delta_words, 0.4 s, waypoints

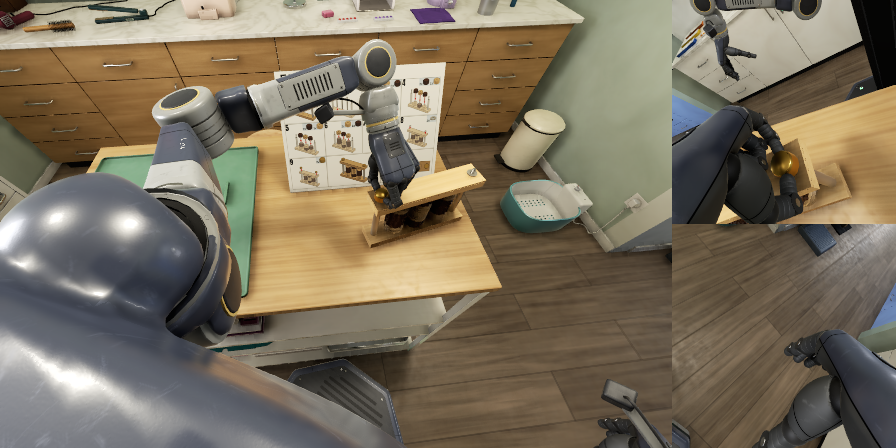R 409 558 -50, -19 98 -8, 91 21 35, 96, tips 15 -12 123, 21 106 124, 4 106 125, -13 107 122, -28 104 102. L 95 429 360, 0 100 0, -44 0 90, 12, tips 17 -28 106, 18 -65 108, 7 -45 63, -10 -43 55, -22 -42 51. Base. Head 33 56. Camera 1446, 0 83 56, 100 0 0

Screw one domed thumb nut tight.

R right 0 tipaway 0 L near 1 cw 28 close 12t500498499i500503499m500500500r500500500l500500500 B500500500 E500500
